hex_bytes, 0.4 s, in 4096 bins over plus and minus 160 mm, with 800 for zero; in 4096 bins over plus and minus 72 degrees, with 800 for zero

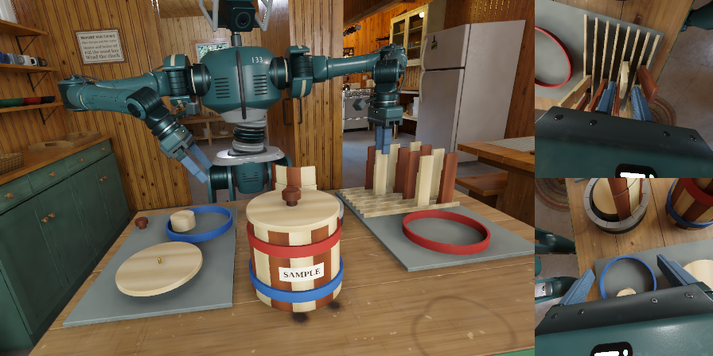R -175 201 699, 54 84 6, 11 0 -99, 110. L 317 210 814, 0 100 0, -11 0 99, 28. Base. Camera 372, -2 32 95, 100 8 0

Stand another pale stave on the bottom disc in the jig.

8008008008008008000008047F5905800800800BEC800800800
